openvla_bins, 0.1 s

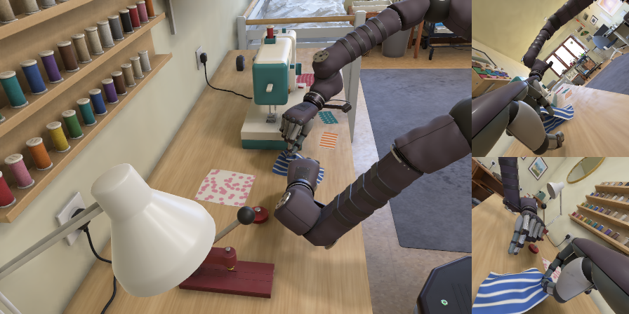R 165 -15 1096, -28 92 26, -61 4 -79, 0, tips 15 36 139, 16 50 140, 7 37 65, -9 36 57, -23 35 52. L 199 70 1021, 15 25 96, -22 95 -22, 19, tips 16 -17 140, 15 -67 141, 7 -35 80, -9 -32 70, -22 -32 62. Camera 674, -8 -83 -55

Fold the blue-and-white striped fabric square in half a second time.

127 128 126 125 125 128 0 128 128 128 128 128 128 128 128 128 128 128 128 128 128 128 127 128 129 132 131 137 43 128 128 128 128 128 128 128 128 128 128 128 128 128 128 128
